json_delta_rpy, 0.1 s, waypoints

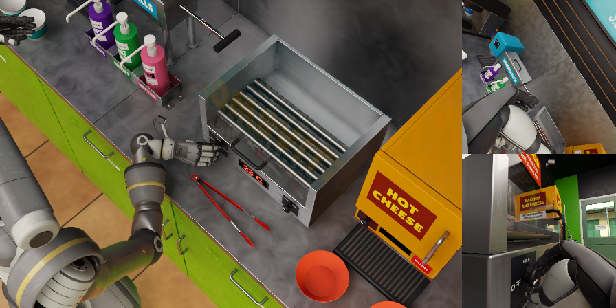R 650 -58 945, 80 -31 -52, 1 -86 52, 28, tips 13 18 105, 17 60 106, 3 58 106, -10 57 102, -23 59 92. L 346 146 1528, 65 -75 -9, -66 -63 41, 81, tips 13 10 103, 18 -89 104, 3 -89 105, -11 -90 102, -24 -88 86. Camera 70 -737 2446, 35 36 -87, 70 -71 -1

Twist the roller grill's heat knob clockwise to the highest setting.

{"right": {"position": {"x": -0.2, "y": 0.5, "z": -0.1}, "rotation": {"roll": 2.6, "pitch": 0.0, "yaw": 0.1}, "grip": 0.13, "thumb": {"thumb_x": 2.9, "thumb_y": 27.0, "thumb_z": -9.3}, "index": {"index_x": -0.8, "index_y": -14.8, "index_z": -4.3}, "middle": {"middle_x": 0.0, "middle_y": -8.0, "middle_z": -3.0}, "ring": {"ring_x": 0.0, "ring_y": -2.6, "ring_z": -0.1}, "little": {"little_x": 0.0, "little_y": -3.9, "little_z": 0.0}}, "left": {"position": {"x": -0.3, "y": 0.1, "z": 0.3}}}
